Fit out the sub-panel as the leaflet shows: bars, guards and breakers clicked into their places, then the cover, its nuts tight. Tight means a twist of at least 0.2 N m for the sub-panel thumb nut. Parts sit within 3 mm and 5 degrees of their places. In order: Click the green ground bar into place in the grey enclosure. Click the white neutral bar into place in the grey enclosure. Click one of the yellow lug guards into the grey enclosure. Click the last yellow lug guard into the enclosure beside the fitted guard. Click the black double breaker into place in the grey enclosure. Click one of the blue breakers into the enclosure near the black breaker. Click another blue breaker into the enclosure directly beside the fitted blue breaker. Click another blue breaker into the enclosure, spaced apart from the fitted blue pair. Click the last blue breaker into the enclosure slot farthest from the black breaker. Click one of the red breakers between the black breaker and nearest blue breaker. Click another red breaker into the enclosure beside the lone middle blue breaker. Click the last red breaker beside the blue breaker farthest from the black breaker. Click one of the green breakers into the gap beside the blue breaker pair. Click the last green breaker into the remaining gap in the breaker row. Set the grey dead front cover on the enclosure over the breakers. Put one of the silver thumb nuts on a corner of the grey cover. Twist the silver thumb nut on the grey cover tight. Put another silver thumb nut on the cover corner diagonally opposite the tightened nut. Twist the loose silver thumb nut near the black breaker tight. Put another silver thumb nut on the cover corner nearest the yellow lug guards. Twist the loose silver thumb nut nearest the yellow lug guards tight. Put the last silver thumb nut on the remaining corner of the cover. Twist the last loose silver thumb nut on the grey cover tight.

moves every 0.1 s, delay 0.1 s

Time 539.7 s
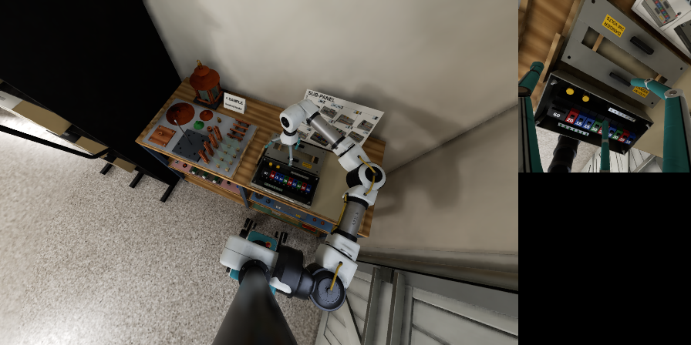C569 R541709365508600495592491462156t500375686i555533700m446533700e593643302

R519524548502500499500
R512533532
R506536517
R502533506
R500527501
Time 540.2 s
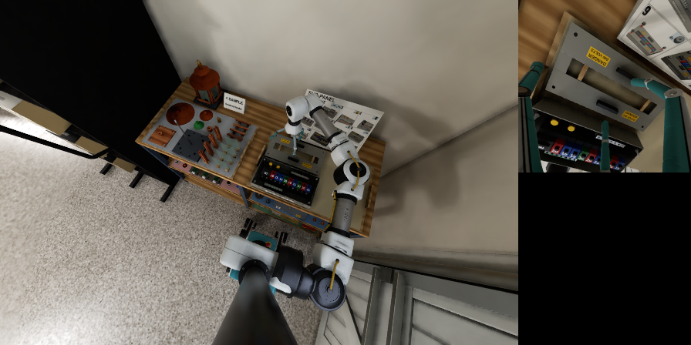C569 R548719380508600496592491462156t500375686i555533700m446533700e586647305

R499517500
hold
R499503499
hold
hold
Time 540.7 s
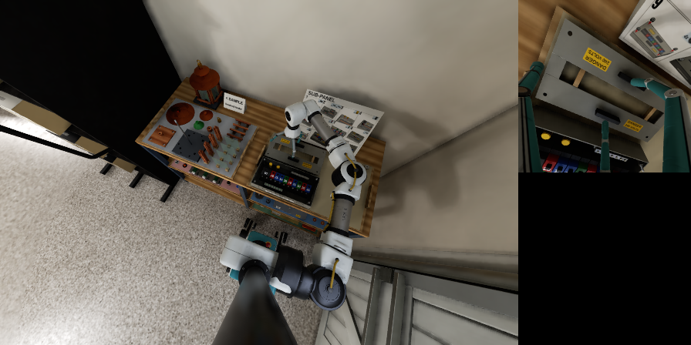C569 R548726381509600497592491462156t500375686i555533700m446533700e586651305

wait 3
R498499499
hold
hold
Ri513506500m486506500
hold
Ri512506500m487506500
Ri510505499m490506499
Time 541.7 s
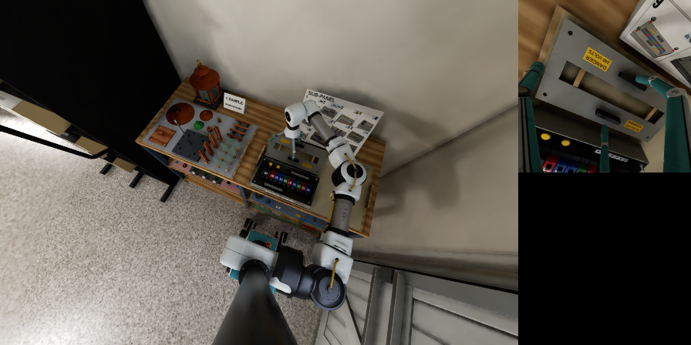C569 R548726380509600497592491462175t500375686i568539700m432539700e586651305

Ri508505499
hold
Ri502501500m498501500
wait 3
R499503498
R500508498
R500513498
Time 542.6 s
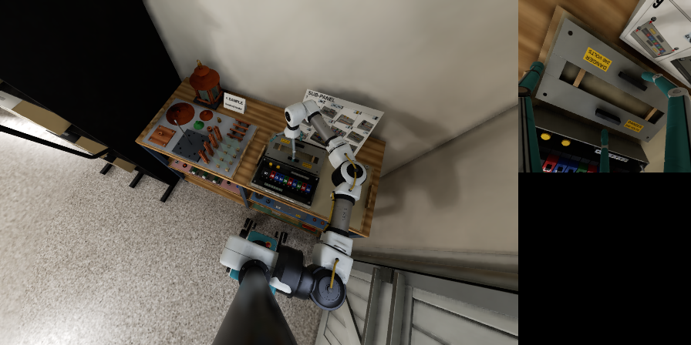C569 R548727380509600497592491462175t500375686i576544699m424544700e586651305

R499515499500500501500
R499514499
R499512499
R499508499
hold
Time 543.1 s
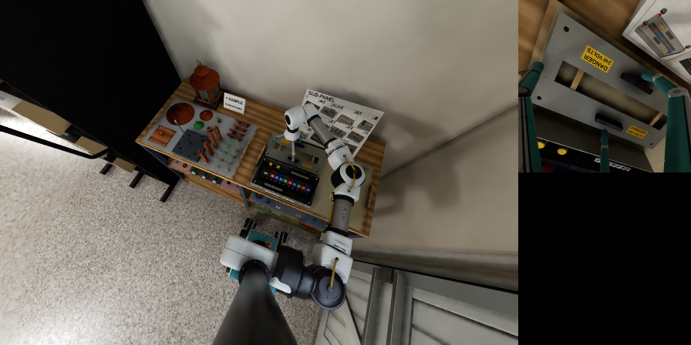C569 R548732380508600497592492462175t500375686i576544699m424544700e586654305

hold
hold
hold
Ri488493501m511493501
hold
Ri489493501m511494501
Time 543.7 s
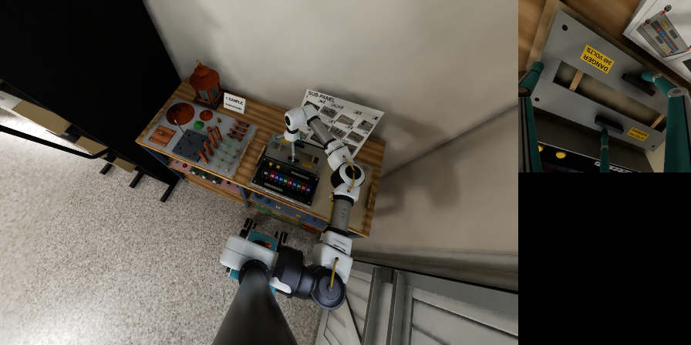C569 R548733380508600497592492462175t500375686i569540700m430540700e586655305

Ri489494500m510495500
Ri487493500m509495499
R498499499i488494500m510495499
Rm513495499
Ri490497501m515496500
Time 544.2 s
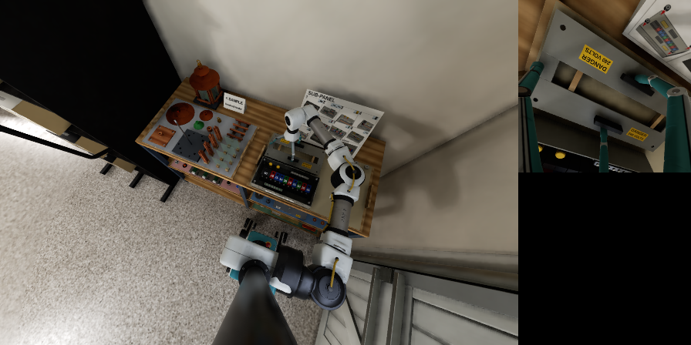C569 R548734380508600497592492462168t500375686i564535699m436535699e586655305

Ri489497501
Rm513498501
Ri488497501
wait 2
R499496500
R499494500
R499491500
R499488499
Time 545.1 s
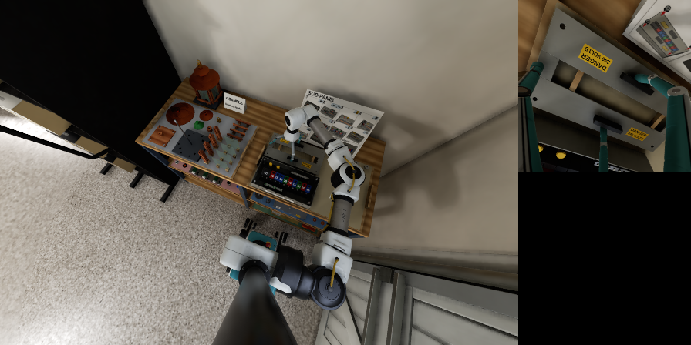C569 R548733380507600497592492462167t500375686i565534699m437534699e586654304

R499486499
R499485499
R499487499
hold
R499494498499500498500
